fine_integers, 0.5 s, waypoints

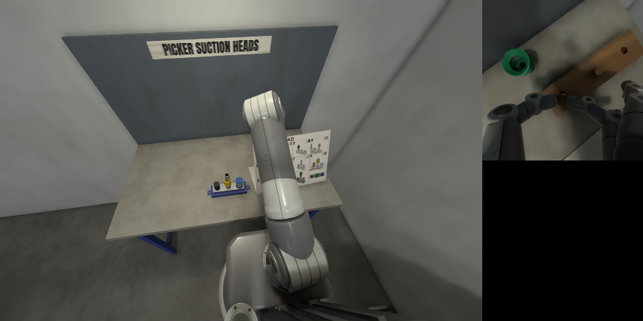R 753 -166 63, 26 -20 -94, -61 -79 0, 14, tips 0 -22 158, 30 110 168, 0 16 160, -30 110 168. Base. Head -7 52. Camera 16 147 819, 62 -8 -78, -12 -99 0
75277,-16646,6342,28354,-9584,4765,1407,0,-2181,15818,3034,11011,16807,0,1555,16013,-3034,10955,16810,0,0,0,-1214,8991

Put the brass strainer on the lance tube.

74220,-10285,16245,28733,-5505,4343,0,0,-1977,15707,3034,10987,16819,0,1162,15807,-3034,11031,16775,-1,1,1,-1208,8993
